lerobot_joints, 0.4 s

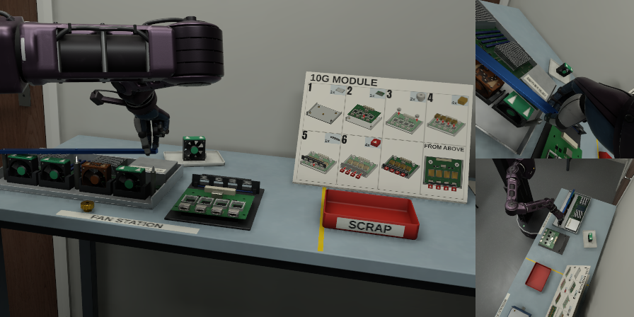R joints 98 70 -113 119 48 -58 62, 486 -279 117, 0 -10 -99, 100 0 0, 10, tips 13 26 104, 20 49 105, 6 49 105, -8 35 47, -18 35 42. Torso joints 706. Base. Camera -511 -631 447, 94 15 -31, 17 -98 5
{"j1.pos": 98.4, "j2.pos": 69.6, "j3.pos": -113.2, "j4.pos": 118.5, "j5.pos": 48.4, "j6.pos": -58.3, "j7.pos": 62.0, "grip.pos": 13, "thumb_x.pos": 12.6, "thumb_y.pos": 26.2, "thumb_z.pos": 104.3, "index_x.pos": 19.7, "index_y.pos": 49.3, "index_z.pos": 105.0, "middle_x.pos": 5.5, "middle_y.pos": 49.0, "middle_z.pos": 105.3, "ring_x.pos": -8.5, "ring_y.pos": 35.0, "ring_z.pos": 47.5, "little_x.pos": -18.2, "little_y.pos": 35.3, "little_z.pos": 42.4, "t1.pos": 705.6, "forward.pos": 0.0, "left.pos": 0.0, "turn_left.pos": 0.0}

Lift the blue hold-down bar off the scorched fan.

{"j1.pos": 96.9, "j2.pos": 61.8, "j3.pos": -112.7, "j4.pos": 101.9, "j5.pos": 59.6, "j6.pos": -45.4, "j7.pos": 43.6, "grip.pos": 0, "thumb_x.pos": 13.7, "thumb_y.pos": 40.4, "thumb_z.pos": 100.0, "index_x.pos": 18.2, "index_y.pos": 43.8, "index_z.pos": 102.9, "middle_x.pos": 4.6, "middle_y.pos": 41.2, "middle_z.pos": 102.3, "ring_x.pos": -8.5, "ring_y.pos": 35.6, "ring_z.pos": 47.0, "little_x.pos": -17.9, "little_y.pos": 35.4, "little_z.pos": 42.2, "t1.pos": 705.6, "forward.pos": 0.0, "left.pos": 0.0, "turn_left.pos": 0.0}
